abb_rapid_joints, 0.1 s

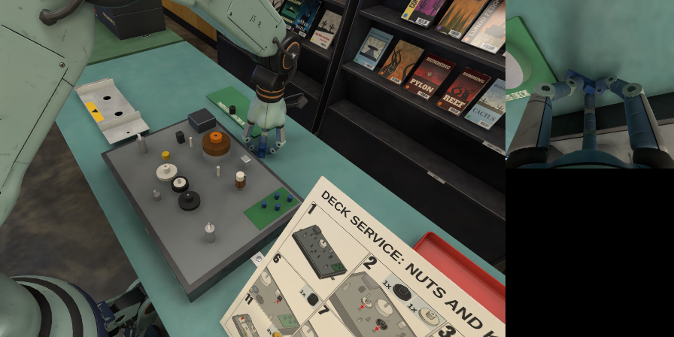R joints -4 30 88 -1 51 146, 527 41 818, 0 0 -100, -78 -63 0, 23, tips 0 -20 146, 17 10 146, -17 10 147. Torso joints 155. Base. Camera 138 -286 1295, 49 45 -75, 72 -69 6
MoveAbsJ [-4.2,29.8,88.1,-0.7,50.9,145.9], vmax, fine, tool0;
g_MoveTo 22.8;
Set_thumb [0.0,-19.6,146.5];
Set_index [16.5,9.7,146.3];
Set_middle [-16.9,9.6,146.6];
Set_torso [155.0];
Set_base [0.0,0.0,0.0];

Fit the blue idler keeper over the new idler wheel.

MoveAbsJ [-4.2,29.9,88.1,-0.8,50.8,145.9], vmax, fine, tool0;
g_MoveTo 17.8;
Set_thumb [0.0,-16.4,145.4];
Set_index [12.5,7.7,144.3];
Set_middle [-12.9,7.6,144.6];
Set_base [-0.1,-0.1,0.0];
